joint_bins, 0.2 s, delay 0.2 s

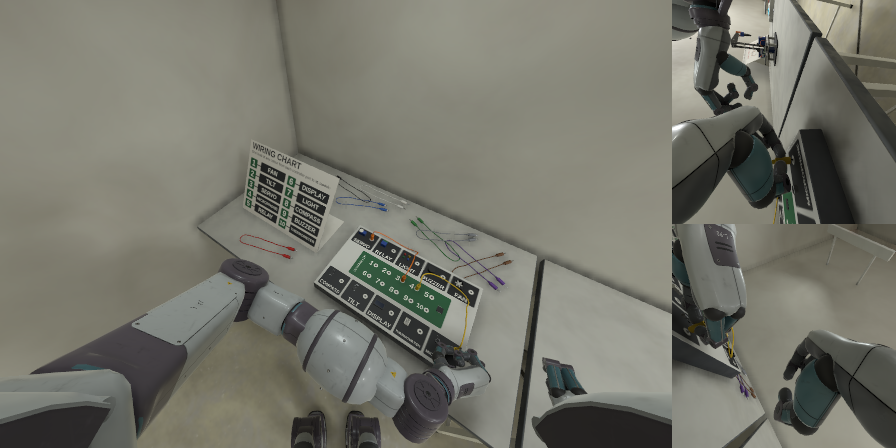R joints 40 91 -128 130 -87 -103 115, 191 -481 137, 71 -42 -56, 68 23 69, 5, tips 24 40 133, 26 77 136, 9 54 93. L joints 57 6 -115 118 -24 -65 16, 256 -318 60, 75 -26 -61, 26 96 -9, 0, tips 22 -46 132, 27 -71 136, 8 -56 79. Torso joints 546. Base. Head 0 51. Camera 134 1 740, 63 0 -78, 0 -100 0

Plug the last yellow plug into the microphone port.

128 128 128 128 128 128 128 11 128 128 128 128 128 128 128 128 128 127 128 128 127 127 129 128 0 128 128 128 128 128 128 128 128 128 128 128 128 128 128 128
